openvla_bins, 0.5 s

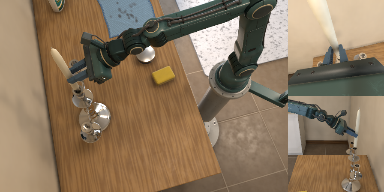R -210 -59 758, -84 37 39, -23 -91 35, 19. Camera 1114, 0 -36 -93

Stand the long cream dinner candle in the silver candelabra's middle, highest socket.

129 135 145 128 128 128 0
